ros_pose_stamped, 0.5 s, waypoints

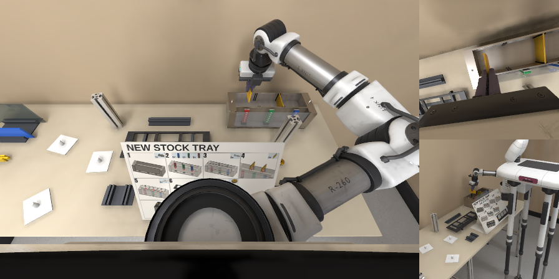R 755 -157 187, 26 0 -96, -1 -100 0, 3. Base. Head 0 57. Camera 240 0 614, 54 0 -84, 0 -100 0
pose: {position: {x: 0.7553, y: -0.1575, z: 0.1866}, orientation: {x: -0.991, y: 0.006, z: -0.133, w: 0.001}}
gripper: {position: 0.0028}
base: {forward: 0.0000, left: 0.0000, turn_left: 0.000}
head: {pan: 0.000, tilt: 1.001}

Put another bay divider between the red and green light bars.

pose: {position: {x: 0.7796, y: -0.2165, z: 0.1595}, orientation: {x: -0.991, y: 0.007, z: -0.131, w: -0.001}}
gripper: {position: 0.0000}
